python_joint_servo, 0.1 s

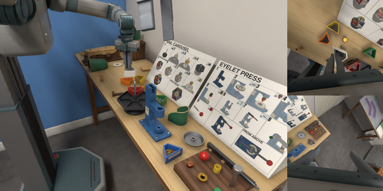R joints -7 134 7 113 107 -83 62, 458 -557 491, 0 -42 -91, -57 -74 35, 128. L joints 74 27 -89 117 74 -91 143, 489 67 141, 0 0 -100, 80 -60 0, 8. Torso joints 849. Base. Camera 331 -933 574, 21 83 -52, 97 -24 1
right.servo_j([-0.121, 2.337, 0.120, 1.966, 1.873, -1.448, 1.078])
right.gripper.move(0.128)
left.servo_j([1.293, 0.471, -1.554, 2.043, 1.293, -1.586, 2.490])
left.gripper.move(0.008)
torso.move(0.849)
base.move(0.000, 0.000, 0.000)

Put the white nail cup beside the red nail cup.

right.servo_j([-0.119, 2.338, 0.121, 1.965, 1.874, -1.449, 1.075])
left.servo_j([1.295, 0.329, -1.572, 2.032, 1.291, -1.609, 2.577])
left.gripper.move(0.000)
torso.move(0.847)
